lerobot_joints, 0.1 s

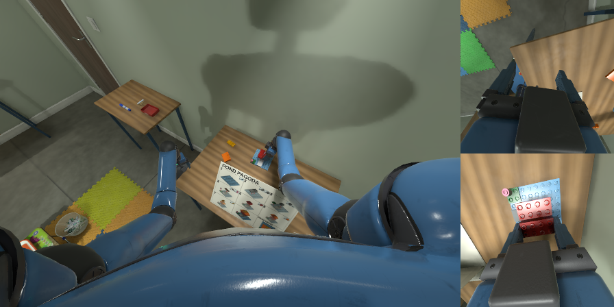R joints 17 26 54 11 -76 -72, 586 -322 837, 12 16 -98, 80 -59 0, 63. L joints 0 17 77 0 -94 23, 538 219 878, -1 0 -100, 41 -91 0, 84. Torso joints 793. Base. Camera 98 -10 1704, 52 -7 -85, -14 -99 0
{"right_j1.pos": 16.5, "right_j2.pos": 26.0, "right_j3.pos": 54.1, "right_j4.pos": 11.1, "right_j5.pos": -76.2, "right_j6.pos": -72.4, "right_grip.pos": 67, "left_j1.pos": 0.5, "left_j2.pos": 16.7, "left_j3.pos": 76.6, "left_j4.pos": 0.1, "left_j5.pos": -93.6, "left_j6.pos": 23.4, "left_grip.pos": 90, "t1.pos": 792.8, "forward.pos": 0.0, "left.pos": 0.0, "turn_left.pos": 0.0}

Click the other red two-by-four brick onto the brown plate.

{"right_j1.pos": 16.4, "right_j2.pos": 26.1, "right_j3.pos": 53.9, "right_j4.pos": 11.2, "right_j5.pos": -76.0, "right_j6.pos": -72.3, "right_grip.pos": 53, "left_j1.pos": 0.5, "left_j2.pos": 16.7, "left_j3.pos": 76.6, "left_j4.pos": 0.1, "left_j5.pos": -93.6, "left_j6.pos": 23.4, "left_grip.pos": 90, "t1.pos": 792.8, "forward.pos": 0.0, "left.pos": 0.0, "turn_left.pos": 0.0}
